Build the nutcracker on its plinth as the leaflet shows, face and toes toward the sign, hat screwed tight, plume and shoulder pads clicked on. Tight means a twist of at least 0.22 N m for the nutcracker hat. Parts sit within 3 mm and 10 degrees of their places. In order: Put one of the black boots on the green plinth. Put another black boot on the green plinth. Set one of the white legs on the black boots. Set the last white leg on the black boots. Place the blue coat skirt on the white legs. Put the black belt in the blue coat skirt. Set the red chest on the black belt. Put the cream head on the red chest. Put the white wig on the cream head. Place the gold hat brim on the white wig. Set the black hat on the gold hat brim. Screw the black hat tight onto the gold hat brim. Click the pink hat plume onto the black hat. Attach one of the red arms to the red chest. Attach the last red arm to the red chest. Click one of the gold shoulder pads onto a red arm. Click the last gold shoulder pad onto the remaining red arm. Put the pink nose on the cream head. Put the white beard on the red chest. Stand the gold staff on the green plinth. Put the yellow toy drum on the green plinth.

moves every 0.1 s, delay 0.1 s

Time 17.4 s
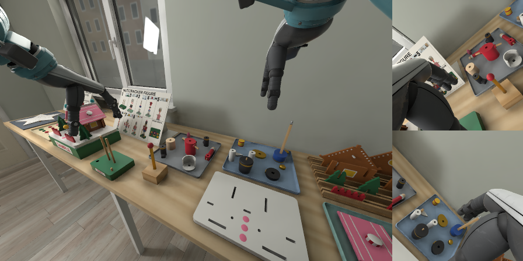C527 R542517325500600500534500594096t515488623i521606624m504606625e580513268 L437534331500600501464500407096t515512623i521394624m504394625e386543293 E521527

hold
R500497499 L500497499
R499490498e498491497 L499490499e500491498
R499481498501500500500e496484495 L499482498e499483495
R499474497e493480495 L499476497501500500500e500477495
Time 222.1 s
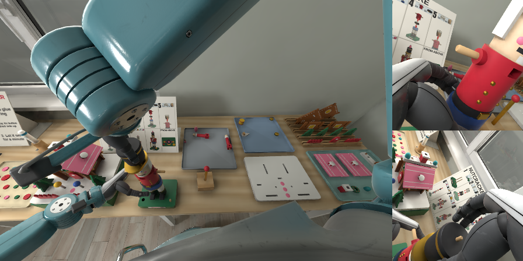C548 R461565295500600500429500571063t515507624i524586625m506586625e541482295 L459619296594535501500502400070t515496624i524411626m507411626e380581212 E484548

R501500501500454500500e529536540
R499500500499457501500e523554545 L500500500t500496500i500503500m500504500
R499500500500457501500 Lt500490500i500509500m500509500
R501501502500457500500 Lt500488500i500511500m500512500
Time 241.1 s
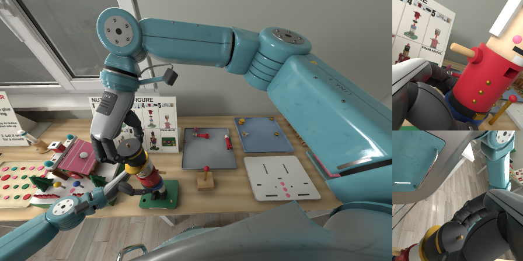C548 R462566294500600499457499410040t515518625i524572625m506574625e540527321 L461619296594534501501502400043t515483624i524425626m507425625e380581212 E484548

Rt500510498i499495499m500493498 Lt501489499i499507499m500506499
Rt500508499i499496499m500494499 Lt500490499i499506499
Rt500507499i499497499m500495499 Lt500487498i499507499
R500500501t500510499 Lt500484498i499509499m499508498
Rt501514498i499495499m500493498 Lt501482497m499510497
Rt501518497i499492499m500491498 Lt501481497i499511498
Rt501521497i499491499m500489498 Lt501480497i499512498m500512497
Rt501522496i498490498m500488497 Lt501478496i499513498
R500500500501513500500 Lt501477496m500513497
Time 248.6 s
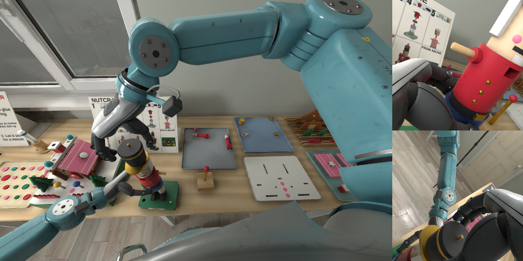C548 R462566294501600500410500456068t515505624i524588625m506588626e553519322 L461619295594534501501502400048t515487624i524424626m507424626e380581212 E484548

R499500500500448500500e459523497
R499501500500447500500
R499500499500450500500t500503500i500496500m500497499
R500500499501468500500t500509500i500491500m500492499e468499489
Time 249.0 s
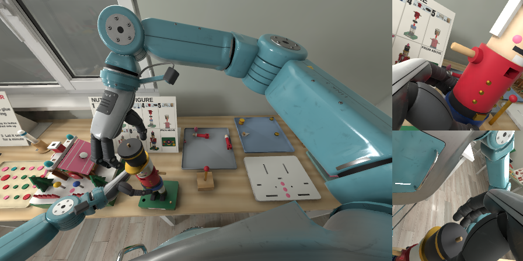C548 R463565294500600499465499406068t515505624i524588625m506588626e537530321 L461618295594534501501502400048t516487624i524424626m507424626e380581212 E484548

R500500499501488499500t500512500i500487500m500488500
Rt500512500i500489500m500488500
R500501500501500500500t501502500i500499500m501500500
Rt501511499i499498500m500498499
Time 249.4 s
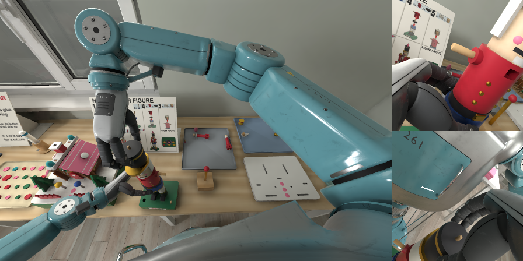C548 R463566294500600498493498400049t515513625i524577625m506578626e529532318 L461620296594534501501502400048t515487624i524424626m507424626e381582212 E484548

Rt502523495i499490498m500491497 Lt501479496
Rt501526495i499486498m500487497 Lt501481497i499510498m500510498
Rt501525494i499485497m500485496 Lt501482497i499509498m500509498
hold
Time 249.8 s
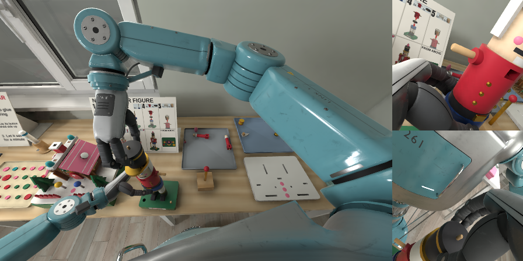C548 R463566294500600499493499400046t516517624i524577625m506579625e529531318 L461619296594534501501502400047t515486624i524425626m507424626e381582212 E484548

R500500500500503500500t501526494
R500500500500521500500i498486498 Lt501478497m499510497
R500500500500537500500 Lt502476496i499511498m499511497
R500500501500529500500e526495508 Lm499512497
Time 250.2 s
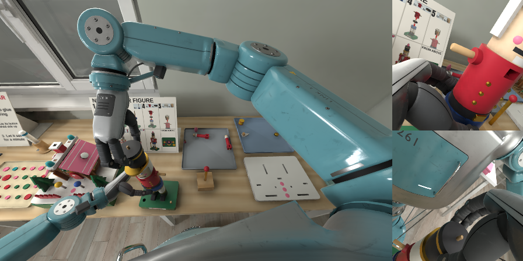C548 R463566294500600500481500402046t513516624i525576625m507578625e533531320 L461619296594534501501502400048t515487624i524424626m507424626e381582212 E484548

hold
Rt507526495i498489498m499486497 Lt502476496i499512498
R499500500500501500500t508525495m499487497 Lt502475496
Rt508524495
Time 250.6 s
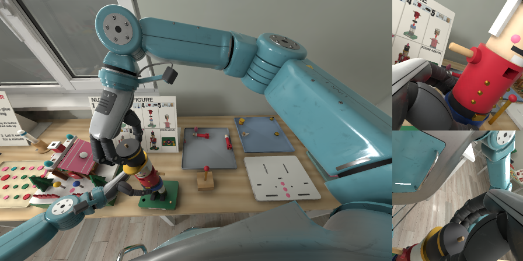C548 R462565294500600499457500410046t511516624i524575625m507578625e539529321 L461618295594534501500501400048t515487624i524424626m506424626e380581212 E484548

Ri498490498 Li498512498
Rt507523495m499488497
hold
R500501501
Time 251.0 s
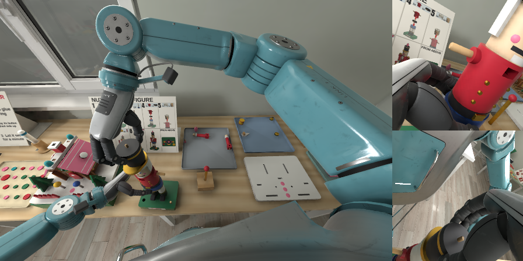C548 R462565293500600499457499410046t513516624i524575625m507578625e539529322 L461618295594534501500501400048t515487624i524424626m506424626e380581212 E484548

hold
hold
Rt506524495i498489498m499487497
hold
hold
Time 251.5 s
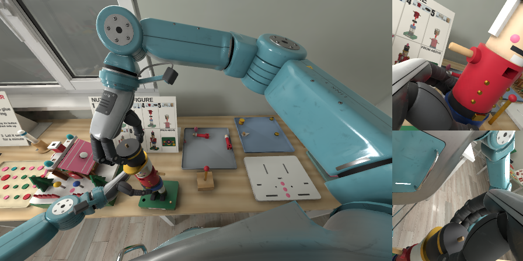C548 R462565294500600499457499410045t514516624i524575625m506578625e539529322 L461618296594534501500501400048t515487624i524424626m506424626e380581212 E484548

R499502500501524500500
R499502500501544500500e536481504
R501502500500534500500
hold
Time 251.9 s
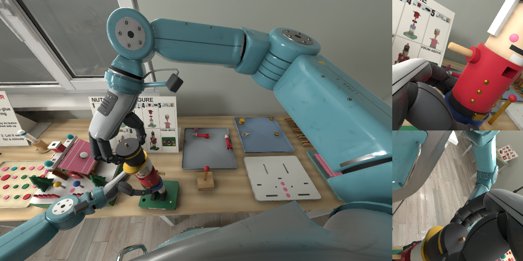C548 R462566294500600500431500427045t515516624i524574625m506578625e546526323 L461618296594534501500501400048t515486624i524424626m506424626e380581212 E484548

R498501501500503500500 Lt501477496
hold
R500501501500503500500t506523495i499492498m500488497
R500501502500514500500
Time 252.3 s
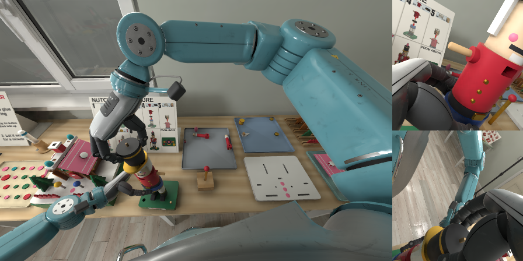C548 R462566294500600500424500435044t514516624i524574625m506578625e549524323 L461619296594534500500501400048t515486624i524424626m506423626e380581212 E484548

R499501502500523500500
R500501501500517500500
R500501501500507500500t507524495i498491499m499487497
hold
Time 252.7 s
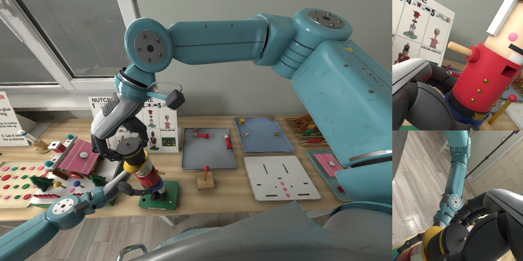C548 R462566294500600500413499451044t513516624i524574624m506578625e552521322 L461619296594534500500501400048t516486624i524424626m506423626e380581213 E484548

hold
R501501499500505500500t509523495
R501502498500509500500
R501502497501511499500
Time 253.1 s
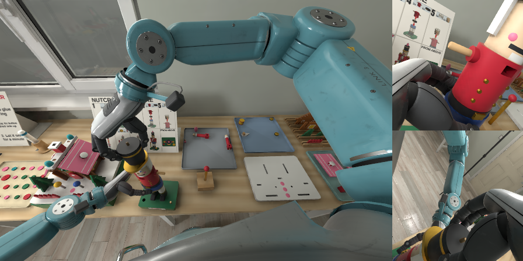C548 R462566294499600499411499454044t513516624i524573625m506578625e553520322 L461619296594534500500501400048t516486624i524424626m506423626e380581213 E484548

R501501497501510499500e503484495
R501501498500507500500t509522496i499493499
hold
Rt501519496i499493499m500486497
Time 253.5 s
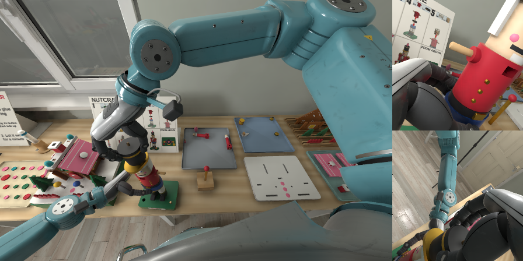C548 R462566293499600500406499465039t520520624i523571625m505577625e555515321 L461618296594534501500501400048t516486624i524423626m506423626e380581213 E484548

Rt498516497i499494499m500489498
Rt498511498i500496499m500492499
Rt500504500i500499500m500498500 Lt500476496m500513496
Rt501500500i500501500m500501500
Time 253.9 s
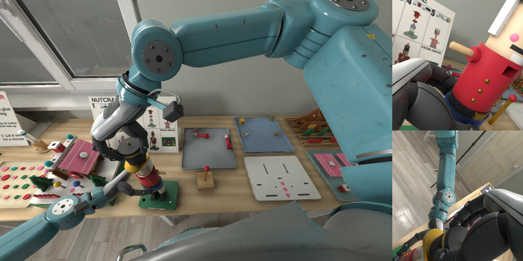C548 R462566293499600500406499466039t520520624i523570625m505577625e555515321 L461618296594534501500501400048t516486624i524424626m506424626e380581212 E484548

Rt501499500i500502500m500501500
Rt501499500i500503500m500502500
Rt500498500i500503500m500502500
Rt499494500i500508500m500506500
Rt496487500i500513501m500511500
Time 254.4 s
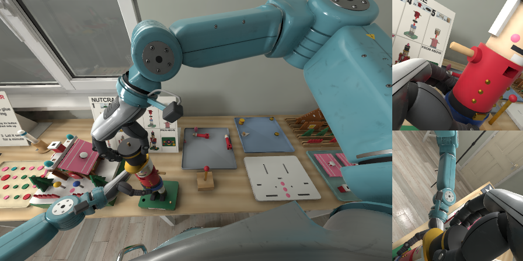C548 R463566293499600500406499466044t521517624i524573625m505580625e555515321 L461618295594534501501501400048t516487624i524424626m506424626e380581212 E484548

Rt495486500i500515501m501513500
Rt496490500i500511500m501508500
Rt497496500m501502500 Lt500484498i500508499m500508498
Rm500499500 Lt500487498i500506499m500507498
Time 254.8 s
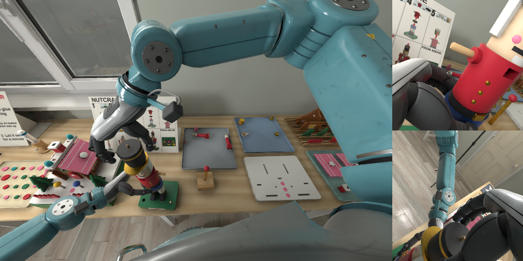C548 R462566293499600500406499467072t517503625i524589626m506592625e555515321 L461618295594534501501501400042t514483624i524427625m506426625e380581212 E484548

R500500501500497499500t499500500 Lt500489498i500505499m500506498
R499500505500480499500 Lt500490499i499504499m500505499
R497500509500462499500 Lt500490499m500504499
R498500508499453499500 Lt501487499m500506499
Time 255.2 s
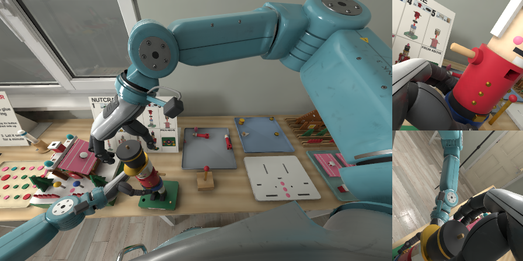C548 R462566294500600500410500456074t515502625i524591625m506592625e553518322 L461618296594534501501501400046t514486624i524426626m507425625e380581212 E484548

R499500503500451500500 Lt501483498i500507499m499508498
R499500499500451500500 Lt501483497i500507499
R500500499500452500500e454504487
R500501499500452500500e456489482 Lt501486498i499506499e502499499
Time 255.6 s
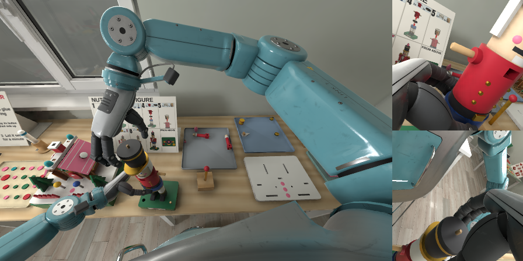C548 R462566295500600500461500408074t515502625i524591625m506592625e538531321 L461618295594534501501501400043t514484625i524426625m506426625e380581212 E484548

R500501499500455500500e460479478 Lt501487498m500506498e500500500
R500500500501471499500 Lt502487498i499505499
Lt502489499m500505499
hold
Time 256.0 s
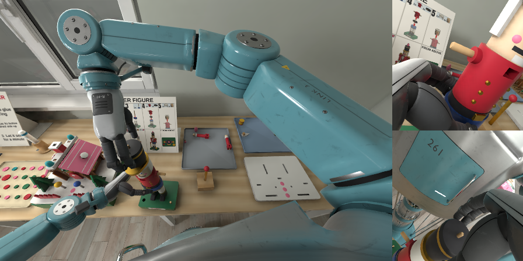C548 R462566295501600499520499402074t515502625i524591625m506592625e523526314 L461619296594534501501502400043t514484624i524426625m506426625e381581212 E484548

hold
R498500498501500500500t500501500i500498500m500498500 Li500506499
R497500496501499501500t500507500i500493500m500493500 Lt501486498m500507499
Rt500511500i500487500m500488500 Lt501484498i499507499
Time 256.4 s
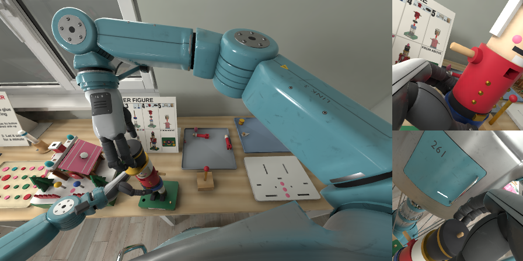C548 R462566295501600500521500402073t515502625i524591625m506591625e522526314 L461619296594534501501502400046t514486625i524425625m506425625e380581212 E484548

R500500499t500511500i500488500m500488500 Lt502483497i499508499m500508498
Rt500510500i500489500m500488500 Lt502482498m500509498
Rt500509500i500495500m500495500 Lt502481497i499509498
Rt500498500i500499500m501500500 Lt501479497i499510498m500510497
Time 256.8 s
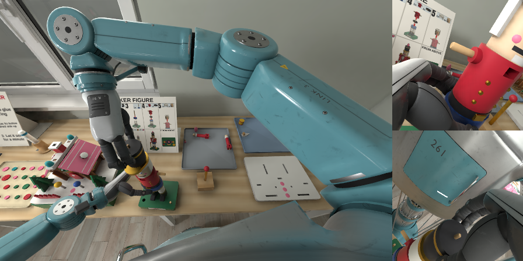C548 R462566294500600500522500402049t515513625i524578625m506578625e522526313 L461619296594534501501501400048t514487625i524424626m507424626e380581212 E484548

Rt501511498i499495499m500496498 Lt501477496i499511498m499511497
Rt501524495i499488498m500489496 Lt502475496i499512498m499512497
Rt502534491i498483496m499484495
hold
R500500500500502500500t503534491i498480496m499482495
R500499500500511500500t503533491
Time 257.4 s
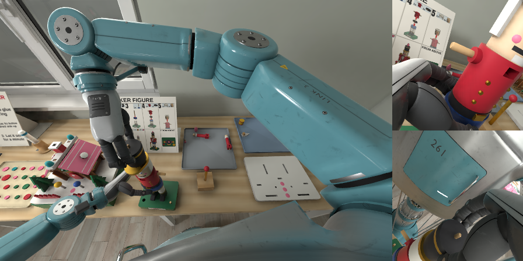C548 R462566294500600500522500402045t515516624i524577625m506576625e522526314 L461619296594534501501501400048t514487625i524424626m506424626e380581212 E484548

R500500500500520500500t504531492i499482497m500484496e520497509
R500500500500525500500t505529493i498484497m500485496
R500500501500525500500t508525495i498487498m500487497 Lt502476496
R500500501500516501500t511522496i497489498m499488497e516496506
